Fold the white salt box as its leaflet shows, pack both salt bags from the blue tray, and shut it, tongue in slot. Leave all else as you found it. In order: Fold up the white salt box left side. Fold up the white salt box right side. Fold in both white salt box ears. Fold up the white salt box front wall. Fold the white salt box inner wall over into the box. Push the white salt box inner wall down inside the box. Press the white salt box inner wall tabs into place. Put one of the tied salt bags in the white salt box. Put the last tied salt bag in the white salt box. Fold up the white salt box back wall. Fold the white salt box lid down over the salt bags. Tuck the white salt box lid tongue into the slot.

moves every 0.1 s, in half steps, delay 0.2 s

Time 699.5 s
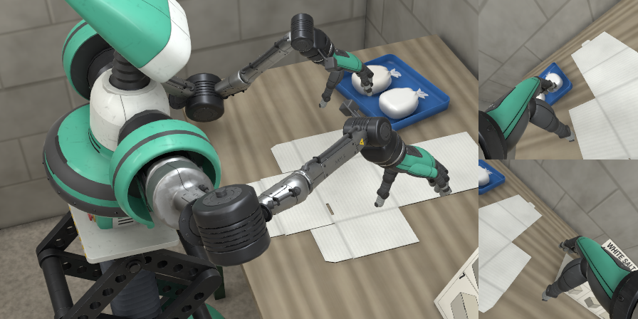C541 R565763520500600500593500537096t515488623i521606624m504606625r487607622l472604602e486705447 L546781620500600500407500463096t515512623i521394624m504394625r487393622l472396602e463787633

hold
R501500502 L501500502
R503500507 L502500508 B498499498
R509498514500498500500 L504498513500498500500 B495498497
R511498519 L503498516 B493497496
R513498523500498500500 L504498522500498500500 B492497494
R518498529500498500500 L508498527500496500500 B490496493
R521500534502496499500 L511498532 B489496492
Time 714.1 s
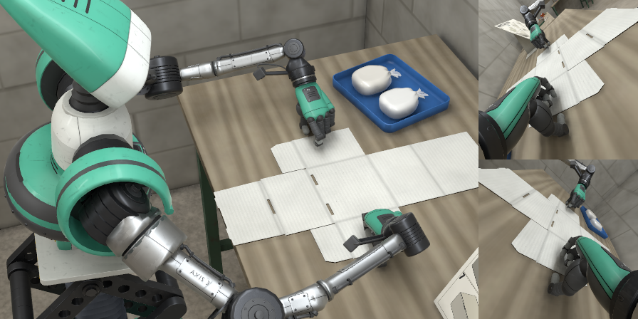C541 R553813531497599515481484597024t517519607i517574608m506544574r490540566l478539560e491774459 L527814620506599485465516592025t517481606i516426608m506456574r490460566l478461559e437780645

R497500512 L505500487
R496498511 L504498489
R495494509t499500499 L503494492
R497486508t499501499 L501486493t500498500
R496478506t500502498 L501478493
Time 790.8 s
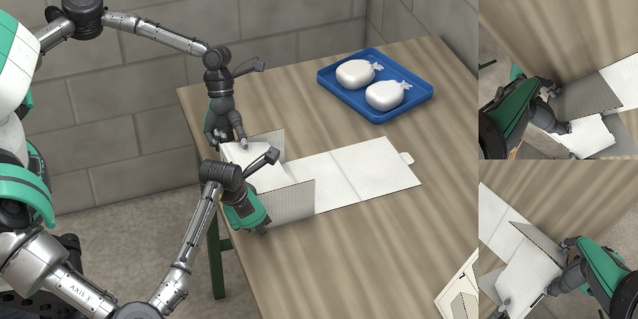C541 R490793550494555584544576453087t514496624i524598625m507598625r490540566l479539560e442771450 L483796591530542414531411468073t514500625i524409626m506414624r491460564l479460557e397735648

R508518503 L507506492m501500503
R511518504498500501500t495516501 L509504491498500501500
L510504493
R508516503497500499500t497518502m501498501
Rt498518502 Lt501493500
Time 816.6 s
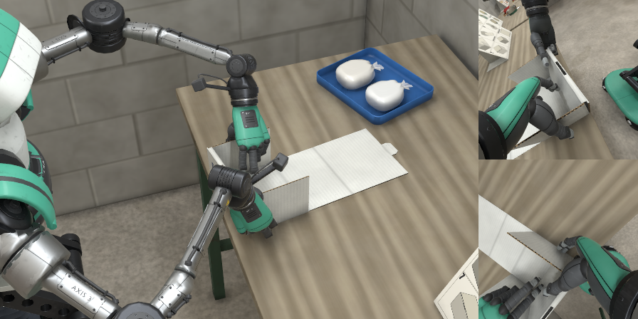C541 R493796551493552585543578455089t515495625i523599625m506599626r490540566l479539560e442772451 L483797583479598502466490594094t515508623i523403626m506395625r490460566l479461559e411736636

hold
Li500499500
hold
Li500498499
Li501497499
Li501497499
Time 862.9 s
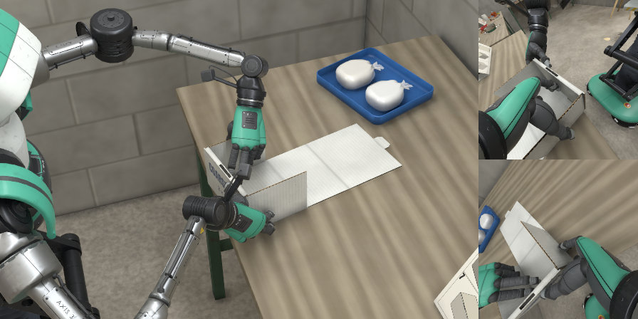C541 R489797551491543590575563478096t519490623i524602626m506605626r490540566l479539560e431777441 L479796583470595502491495599094t517509623i525405627m506395625r490460566l479461559e416738629

R514490493517478532500t502502500 Lt494498500i502494499
R511490504502488528500t499501500i500499500
R504490513488498521500t495498501i501499500 Li501494499
R502492517486502513500t495498501i501500500 Lt495498500i501494498
R501496515491502509500t496498500i502501500 Li501493498
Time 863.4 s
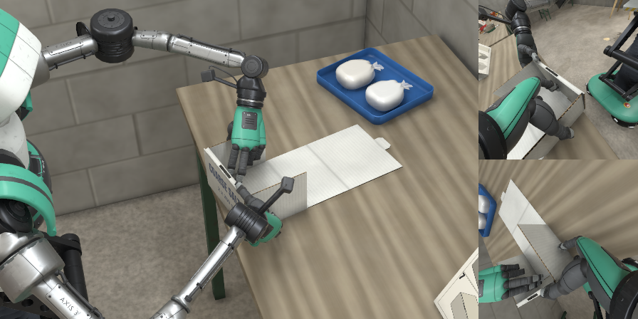C541 R492794548468528590557582495096t520491623i522601626m506607625r490540566l479539560e435775443 L479796583470595503491495599093t516508623i525405627m506395625r490460566l479461559e416738629

R499498512496500506500i502501500 Li501492497
Ri503501500m500499500 Li501493498
R499500507501498502500t500499500i503501500 Lt496499500
Rm500497500
Ri502500500 Li502496499
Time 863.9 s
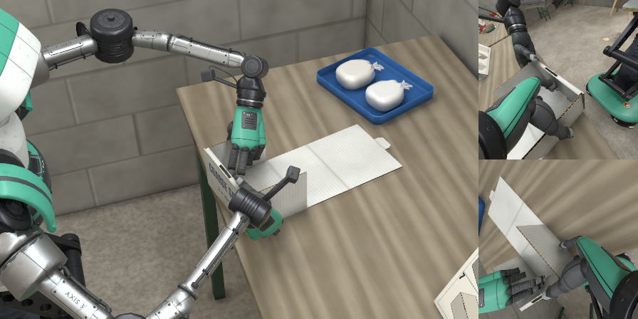C541 R492793550469533589553584487096t515488623i523604625m507608625r490540566l479539560e439773447 L479796583470595503491495599093t515507623i523403626m506395625r490460566l479461559e416739629

Ri502500500 Lt497499500
Rm500496501 Li502497500
Li502498500
Li502498500
Rm500495502 Li502498499
Ri500499500 Lt497499500
hold
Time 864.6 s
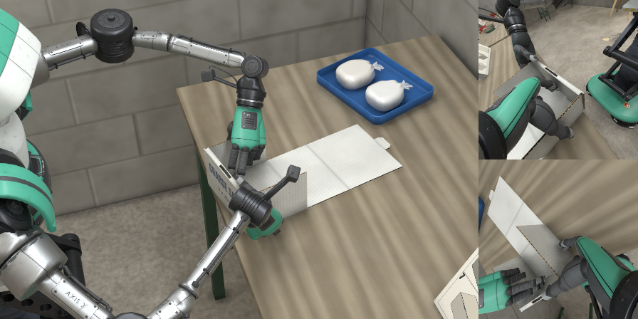C541 R493794550468534589553584487096t515488623i525606624m506608624r490540566l479539560e439773447 L479796583470595502491495599094t515507623i523403626m506395625r490460566l479461559e416739629

Rm500494501 Li502501501
Lt497499500i502502501
Ri499499500
Li502499500
Ri499498500
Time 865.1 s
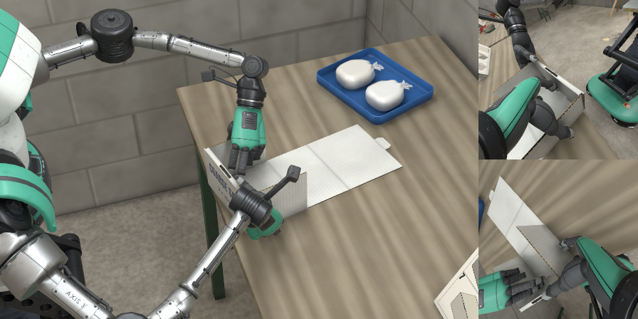C541 R493794550468534589553584487096t515488623i525606624m506607625r490540566l479539560e439773447 L479796583470595502491495599094t515508623i523404627m506395625r490460566l479461559e416739629

Ri499497501m501494502 Li501498499
Ri499494502 Li501497499
Ri499492503 Lt497499500
Rm501493501
Ri500493502 Li501498500
Rm501494501
Ri500493501 Li501497499
hold
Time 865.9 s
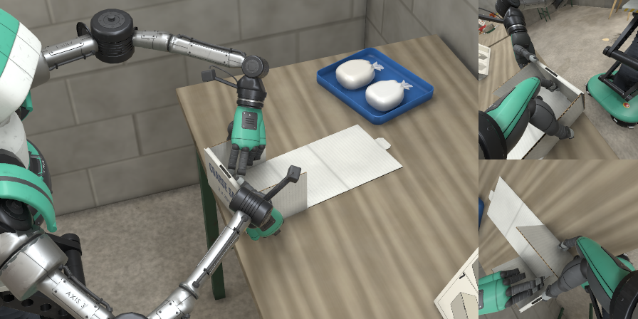C541 R493794550469534589553584487096t515488623i523602625m506606625r490540566l479539560e439773447 L479796583470595502492495600094t516508623i523404627m506395625r490460566l479461559e416739629

Li501496499
Ri499492502 Li501498500
R495498507i499490503
Rm501496501 Li501497499
hold
hold
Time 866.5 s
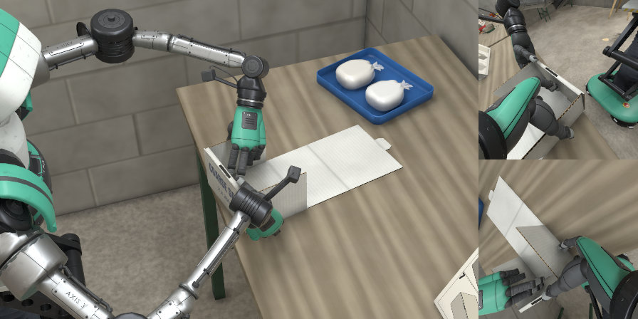C541 R493794550469534589553584487096t515488623i523601626m506605626r490540566l479539560e439773447 L479796583470595502492495600094t516508623i523404627m506395625r490460566l479461559e416739629

Li500499500
Ri500492501m501498500
Ri500493501
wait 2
Ri500492502m501499500
Ri500491502
hold
Ri500490502
Rm501499501
Ri501490502 Li501498500
Rm500500501
Li501498499
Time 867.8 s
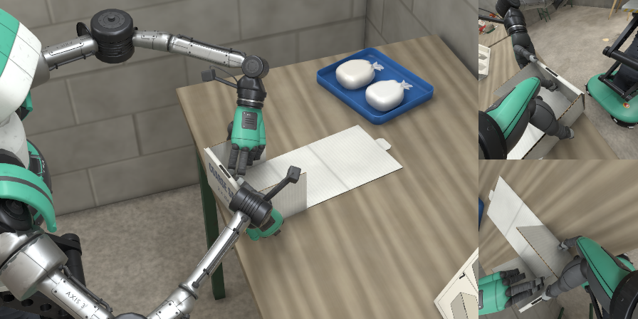C541 R493794550469534589553584487096t515488623i523601625m507605625r490540566l479539560e439773447 L479796583470595502492495600094t516508623i523404627m506395625r490460566l479461559e416739629

Li501497499
Rm499500500
hold
Rm499500499 Li502497499
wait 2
Li501498500
Rm500501500 Li501499500
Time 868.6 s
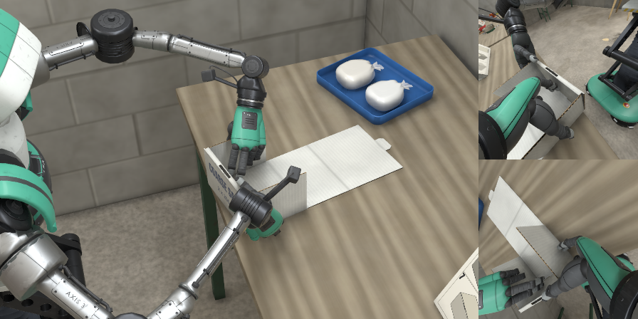C541 R493794550469534589553584487096t515488623i524601625m506606625r490540566l479539560e439773447 L479796583470595502492495600094t516508623i523403626m506395625r490460566l479461559e416739629

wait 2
Li501500500
Ri500490502
hold
Li501501500
hold
Li500501501
Li500502501
Li501500500
Li501498499
Li501497499
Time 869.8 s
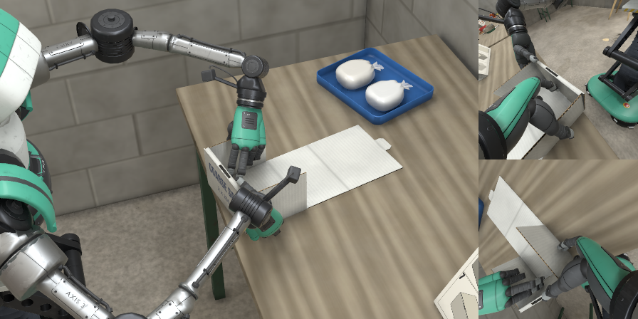C541 R493794550469534589553584487096t515488623i523601625m506607625r490540566l479539560e439773447 L479796583470595502492495600094t516508623i523405627m506395625r490460566l479461559e416739629

Li501496499
Li501497500
hold
Li501497499
hold
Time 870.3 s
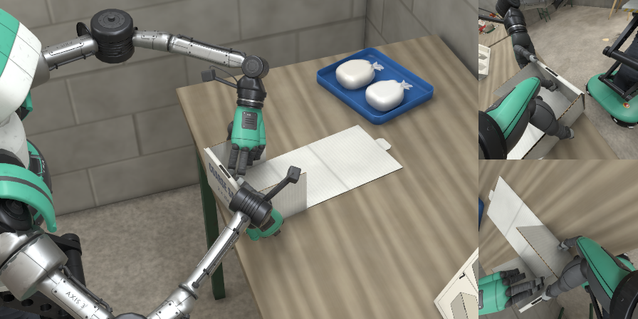C541 R493794550469534589553584487096t515488623i523601625m506607625r490540566l479539560e439773447 L479796583470595502492495600094t516508623i523404627m506395625r490460566l479461559e416739629

Li501495498
Li502492497
Li502490497
Li502489496
Li502489496
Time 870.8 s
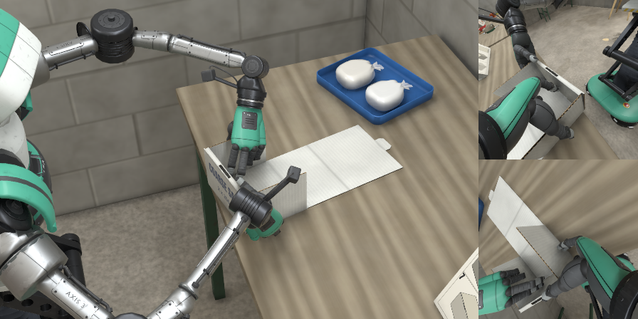C541 R493794550469534589553584487096t515488623i523601625m506607625r490540566l479539560e439773447 L479796583470595502492495600094t516508623i523403627m506395625r490460566l479461559e416739629

Li502489496
Li502488496
Li503488495
Li503489496
hold
L499500494t496499500i504491496
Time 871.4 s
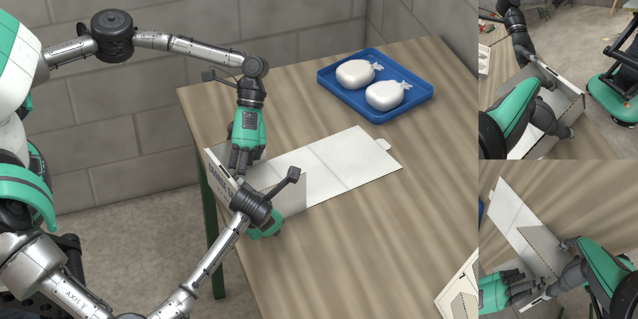C541 R493794550469534589552584487096t515488623i523601625m506607625r490540566l479539560e439773447 L479796583470595503491495599096t516508623i522396625m506395625r490460566l479461559e416739629

hold
Ri501491502
Lt496498500i505494497
hold
Lt496498500
Li505494498
hold
Li505495498
Ri502491502 Li505496498
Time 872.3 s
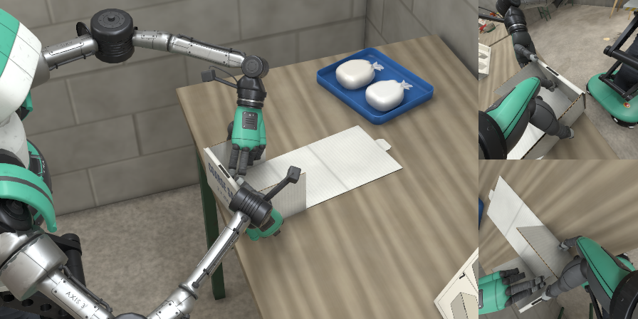C541 R493794550469534589552584487096t515488623i523601626m506607625r490540566l479539560e439773447 L479796583470595503491494599096t516508623i523393624m506395625r490460566l479461559e416739629

Lt496499499
Li505497498
Li505497499
Lt499499500i504499500
Li503500500
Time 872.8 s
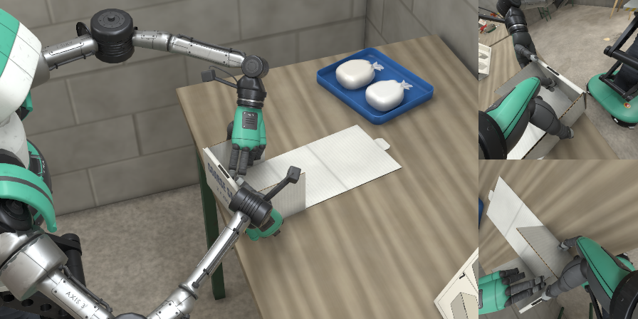C541 R493794550468534589552584487096t515488623i523600626m506607625r490540566l479539560e439773447 L479796583470595502491495599096t515508623i524393623m506395625r490460566l479461559e416739629

Lt497499500i503500500
Lt494499500i503502500
Lt494498500i503503501
Lt495498500i503505502
Li502505502
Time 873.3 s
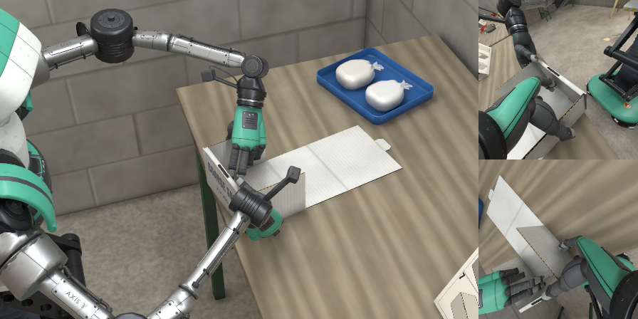C541 R492794550468533589552584487096t515488623i523600626m506607625r490540566l479539560e439773447 L479796583470595502491495599096t518509623i524395624m506395625r490460566l479461559e416739629

Li502506502
Li502505501
Li501504501
hold
hold
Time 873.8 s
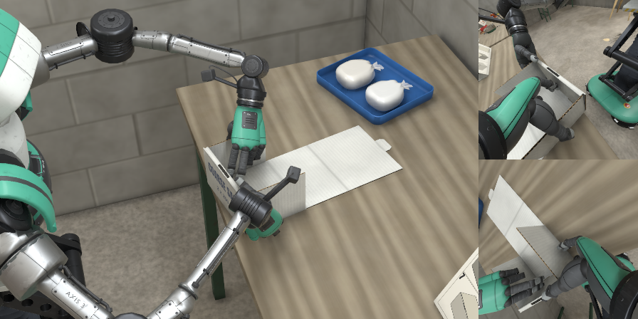C541 R493794550468534589552584487096t515488623i523600626m506607625r490540566l479539560e439773447 L479796583470595502491495599095t516508622i525402626m506395625r490460566l479461559e416739629

hold
Li500500499
Li500499500
Li499499500
Li499501500
Li500499499
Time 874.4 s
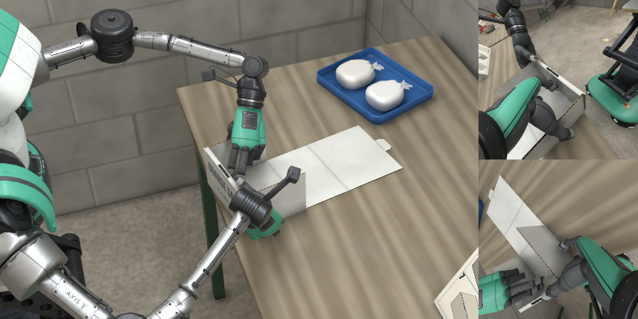C541 R493794550468534589552584487096t515488623i523600626m506607625r490540566l479539560e439773447 L479796583470595502492495600094t516508622i524404627m506395625r490460566l479461559e416739629

Li500498499
Li500496500
Ri501491502 Li500495500
Li501493498
hold
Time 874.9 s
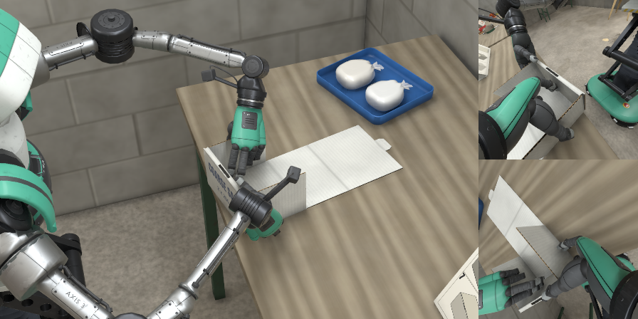C541 R493794550469534589552584487096t515488623i524600626m506607625r490540566l479539560e439773447 L479796583469595502492495600094t516508622i522403627m506395625r490460566l479461559e416739629

Li502494497
Li502492497
Li503491497
Li503490496
Li503490496
Li503490496
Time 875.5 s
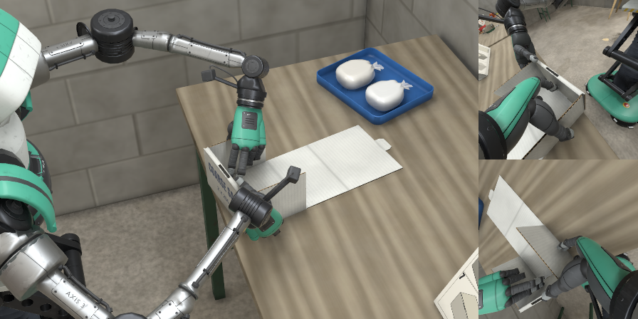C541 R493794550469534589552584487096t515488623i524600626m506607625r490540566l479539560e439773447 L479796583470595502492495600096t516508623i523400626m506395625r490460566l479461559e416739629

R496498506501500497500 Li503490496
R493498508497502495500 Li503489496
R491498509496504491500i500491502
R488498508494508487500 Li503490496
R488502508495508489500
R494506505497504493500 Li504493497
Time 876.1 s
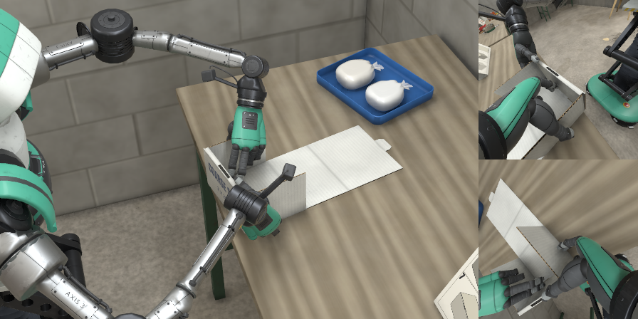C541 R492794550473538589555581483096t515488623i524600626m506607625r490540566l479539560e438773446 L479796583470595503491495599096t516508623i523395625m506395625r490460566l479461559e416739629

R498512505498502496500 Li504495498
R498516505i501493501 Li504496498
R495516504i501495501
R495518504t497504501i501497500 Li504497498
Li504498499
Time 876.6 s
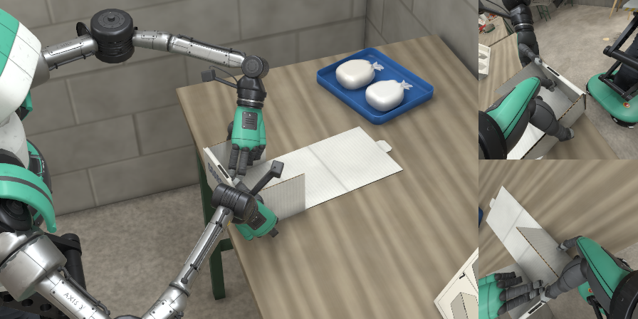C541 R492796550480543588560577476096t517485622i523596627m506607625r490540566l479539560e438773445 L479796583470595503491494599096t516508622i523392623m506395625r490460566l479461559e416738629

R495514507t494507502i499499500
Rt493508502i499500500 Li504502501
Rt493509502 Li504503501
Rt492510503i498500500 Li503505502
Rt491511503 Li503507502
Rt491511503 Li503508503
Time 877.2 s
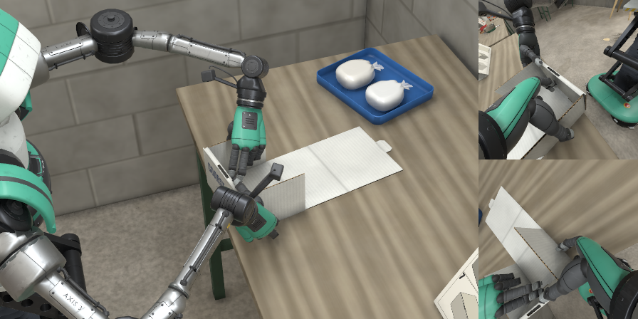C541 R492797550480542588560577476096t519484622i524594627m506607625r490540566l479539560e437774445 L479796583470595502491495599096t516508622i524393623m506395625r490460566l479461559e416739629

Rt490512503 Li502507502
R494514505t490513503 Li501505502
Rt489513503 Li501504501
Rt489513503 Li500502500
Rt488513502 Li500500499
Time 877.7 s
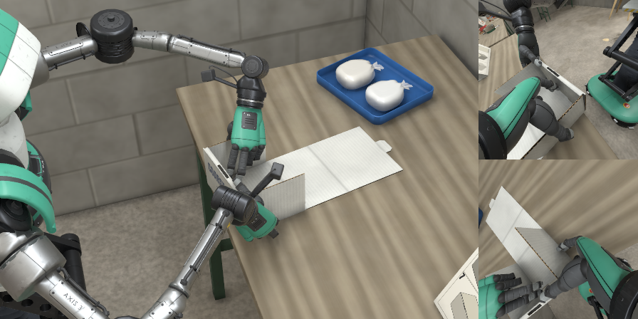C541 R492796550480542589559577477096t518486622i523595626m506607625r490540566l479539560e437774445 L479796583470595502492495600094t515508622i525403627m506395625r490460566l479461559e416739629

Ri499498501 Li500498499
Rt487512502
hold
Li500499500
Rt487507500i499499500 Li499499500
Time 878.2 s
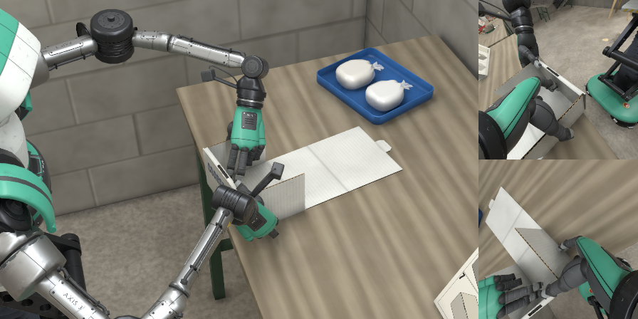C541 R492796550481542588559577476095t517491624i523595627m506607625r490540566l479539560e438774445 L479796583469595502492495600094t516508623i524404626m506395625r490460566l479461559e416739628

Li499500500
Rt487506500i499500500 Li499498500
Rt486506500i499501500 Li500494499
Li500493498
Rt486506499 Li501494498
Rt486505499i500501500 Li501494498
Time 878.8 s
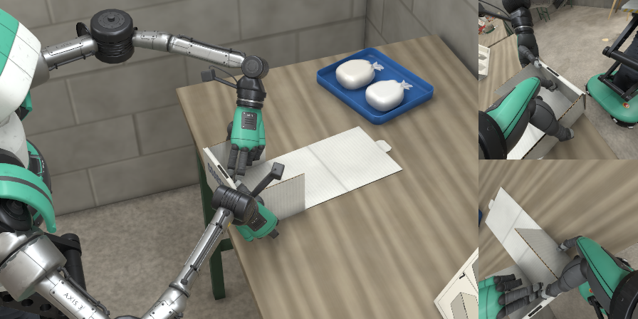C541 R492797550481542589559577476096t516490624i522595627m506607625r490540566l479539560e438774445 L479796583469595502492495600095t516508623i523401626m506395625r490460566l479461559e416739629

Rt486505499
Li502496499
Ri501501499 Li502496499
Rt486506499
Ri501501500
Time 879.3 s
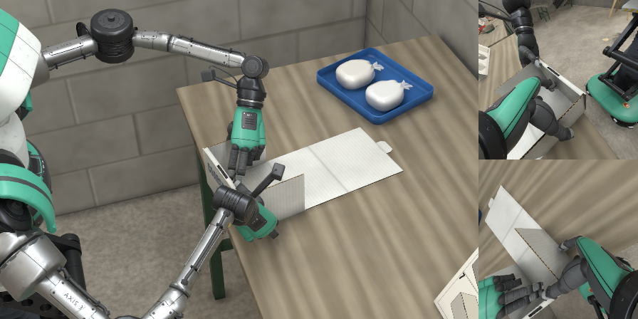C541 R492797550480542589559578476096t516488623i522597627m506607625r490540566l479539560e438774445 L479796583470595503492495600096t516508623i523396625m506395625r490460566l479461559e416739629

hold
Ri501499500
Rt486507499i502498500 Li502498499
Rt487508500i502497501
Rt488507500i501495502
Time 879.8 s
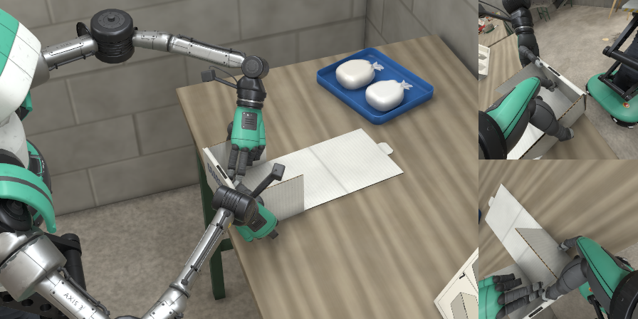C541 R492797550480542589558578476096t515487622i522599626m506607625r490540566l479539560e437774445 L479796582470595503492495600096t516508623i523394624m506395625r490460566l479461559e416739628

Rt489506500i501494502 Li502498499
Rt489506500i501496501
Rt490506500
Rt491506500i501497500 Li501496498
Rt492506500i501498500
Rt494506500 Li501495498
Rt492506500
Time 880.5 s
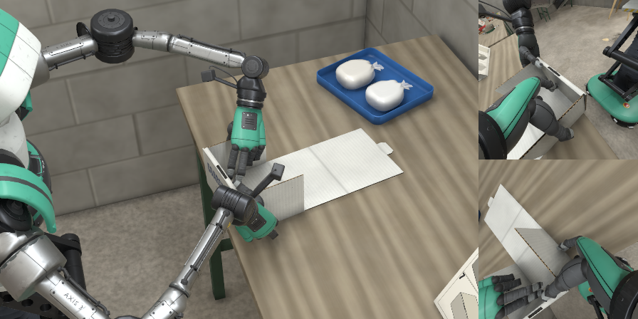C541 R492797550480542588558577476096t516487622i523598626m506607625r490540566l479539560e437774445 L479796582470595502492495600096t515508622i524397625m506395625r490460566l479461559e416739628

Rt497505501i500496501 Li501495498
Rt494505501 Li501495498
Rt495505501i500495501 Li501494498
hold
Rt499504500i500494501
Rt494505500
Rt495505501i499494502
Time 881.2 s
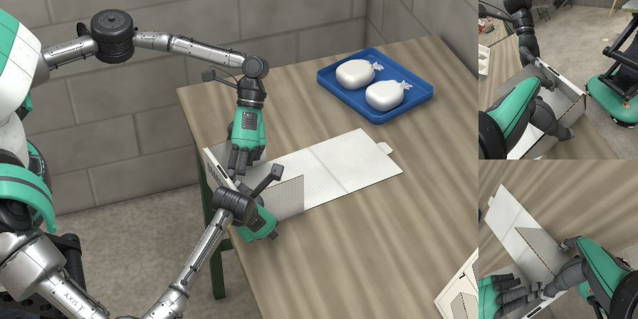C541 R492797550480542588559577476096t518487622i524598626m506607625r490540566l479539560e437774445 L479796583469595502492495600096t515508623i524394624m506395625r490460566l479461559e416739628

Rt494505501
Rt494505501i499493501 Li502498499
Ri499494501
Rt494505501 Li502499499
Li501499500
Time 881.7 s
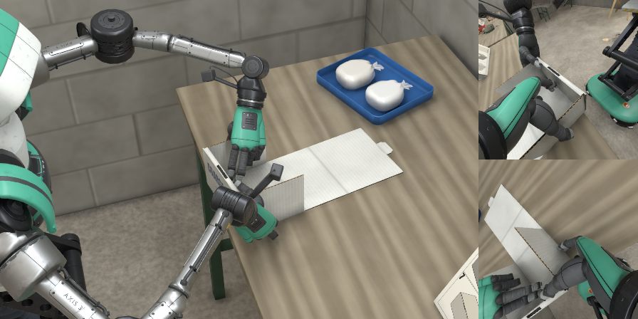C541 R492797550480543588559577476096t519487622i523597626m506607625r490540566l479539560e437774445 L479796583469595503492495600096t515508622i524393624m506395625r490460566l479461559e416739628

Li501500500
Ri500495501
Li501500500
Li501501500
Li501502500
Ri499496501 Li501503501
Li501505502
Li501507502
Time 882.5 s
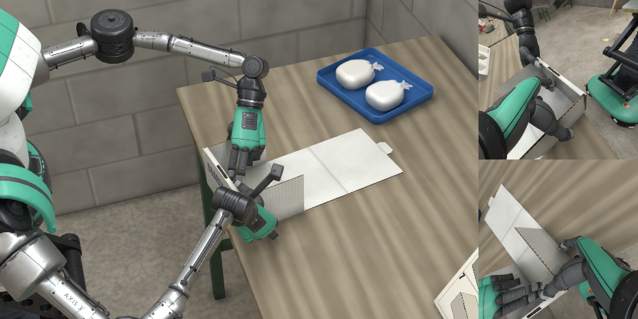C541 R492797550480543588559577476096t519487622i523598626m506607625r490540566l479539560e437774445 L479796582469595502492495600096t515508622i524394624m506395625r490460566l479461559e416739628

hold
Li500501500
Ri500497501 Li499495499
Li499494499
Ri500497500
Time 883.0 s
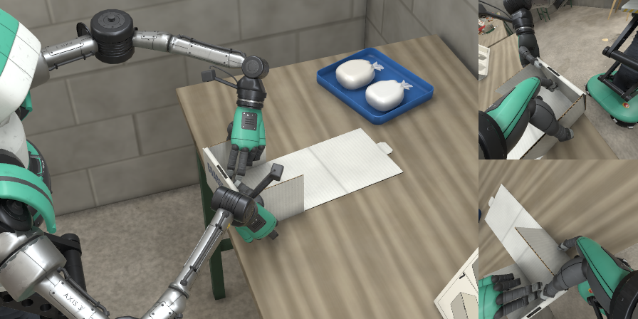C541 R492797550480543588559577476096t519488622i523598626m506607625r490540566l479539560e437774445 L479796582469595502492495600095t515508622i524401626m506395625r490460566l479461559e416739628

Ri500498500 Li500497499
Ri500499500
hold
hold
Li501498499
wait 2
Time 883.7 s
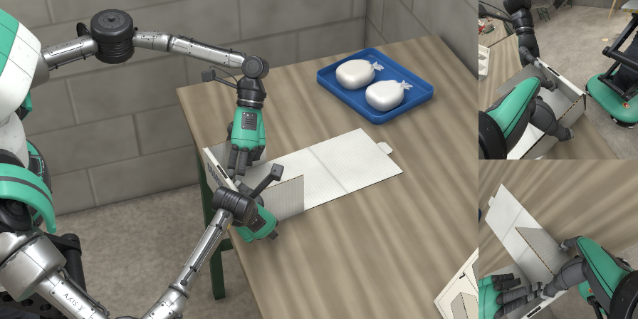C541 R491797550480542588559577477096t519488622i523599626m506607625r490540566l479539560e437774445 L479796582469595503492495600096t515508623i523397625m506395625r490460566l479461559e416739628

hold
Li500496499
hold
hold
hold
Li501497499
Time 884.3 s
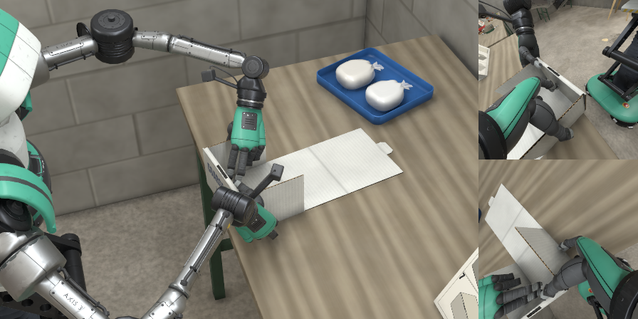C541 R491797550480542588559577477096t519488622i523599626m506607625r490540566l479539560e437774445 L479796582469595503492495600096t515508623i523397625m506395625r490460566l479461559e416739628

hold
hold
hold
hold
hold
hold
Li501497499
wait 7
Ri500498500 Li502498499
hold
hold
Ri499496501
Ri499495502
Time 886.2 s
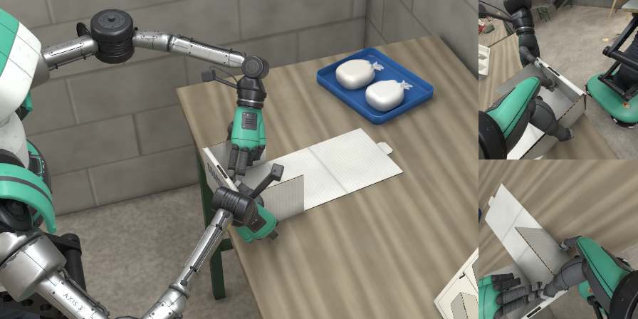C541 R491797550480542588559577477096t519488622i523599626m506607625r490540566l479539560e437774445 L479796583469595502492495600096t515508622i524394624m506395625r490460566l479461559e416739628

Ri499494502 Li501499500
Ri500496501
hold
Ri500497500
Ri500498500
hold
Ri500496501
Li502499499
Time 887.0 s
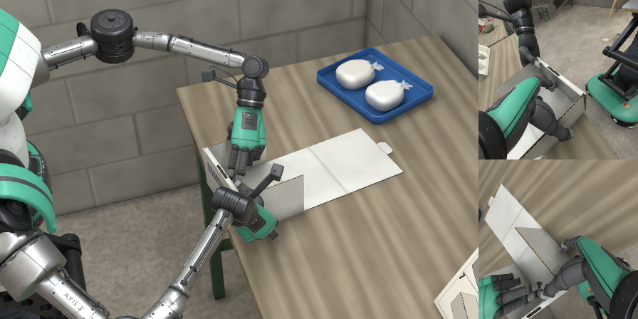C541 R492797550480542588559577477096t519488622i523599626m506607625r490540566l479539560e437774445 L479796583469595503492495600096t515508622i524395624m506395625r490460566l479461559e416739628

Ri500495501
hold
hold
Ri499494502 Li501502501
Li501504501
Ri499495501 Li501505502
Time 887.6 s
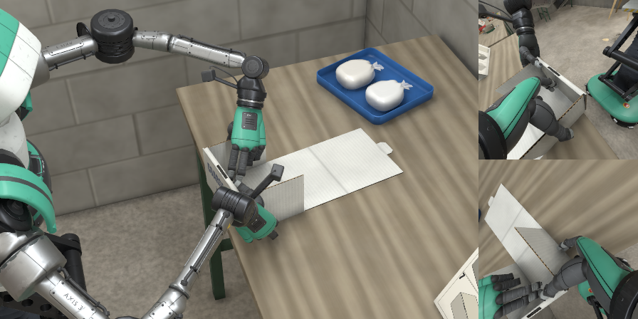C541 R492797550480542588559577476096t519487622i523599626m506607625r490540566l479539560e437774445 L479796582470595502492495600096t515508622i524394624m506395625r490460566l479461559e416739628

Li500505502
Ri500496500 Li500505501
Ri500497500 Li500502501
Ri500497501 Li500496499
Ri500494502 Li499494498
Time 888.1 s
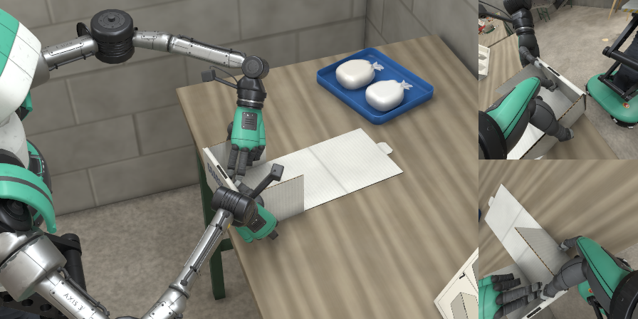C541 R492797550480542588559577476096t519487622i523599626m506607625r490540566l479539560e437774445 L479796582469595502492495600095t515508622i524402626m506395625r490460566l479461559e416739628

Ri500494502
Ri500495501 Li500496499
Ri500496501
Ri500497500
hold
